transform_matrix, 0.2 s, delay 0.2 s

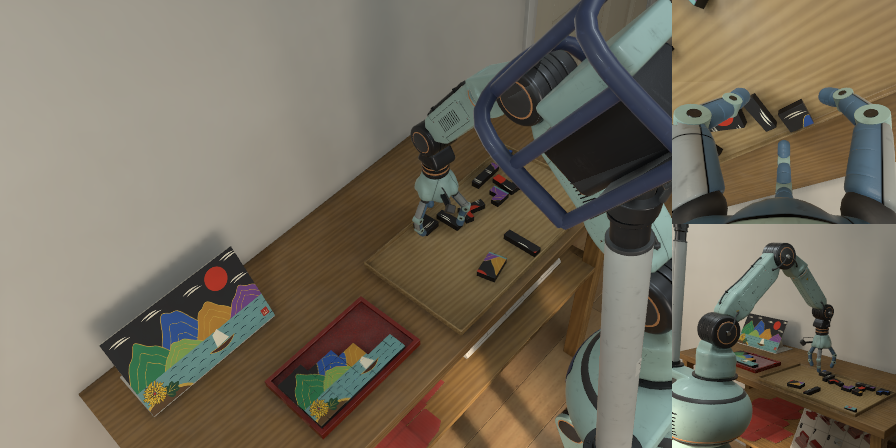R 494 -60 61, 0 0 -100, 87 50 0, 87, tips 0 -51 147, 45 26 147, -45 26 147. Base. Camera -226 748 1221, 56 -40 -73, -69 -71 -13
matrix: -0.495 0.869 -0.005 0.494 0.869 0.495 -0.001 -0.060 0.002 -0.005 -1.000 0.061; gripper: 0.087; thumb: 0.000 -0.051 0.147; index: 0.045 0.026 0.147; middle: -0.045 0.026 0.147
base: 0.000 0.000 0.000

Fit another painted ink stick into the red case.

matrix: -0.500 0.866 -0.002 0.497 0.866 0.500 -0.001 -0.082 0.000 -0.002 -1.000 0.045
